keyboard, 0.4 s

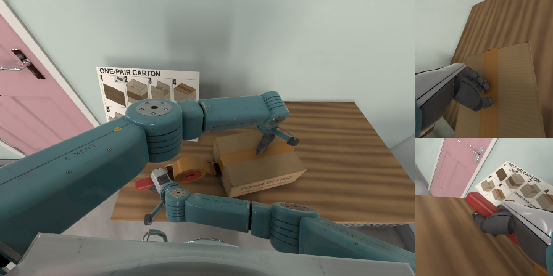R -185 634 243, -26 95 17, -42 -27 87, 0, tips 52 69 95, 20 39 72, 7 39 68. L 191 518 328, -20 95 -25, -57 -32 -76, 21, tips 15 -29 124, 22 -64 125, 4 -66 125. Base. Head 4 54. Camera 1451, 0 81 59, 100 0 0

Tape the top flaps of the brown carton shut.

R> a6 r6 s2 j1 L> z21 index -1 -1 1 middle -1 1 0
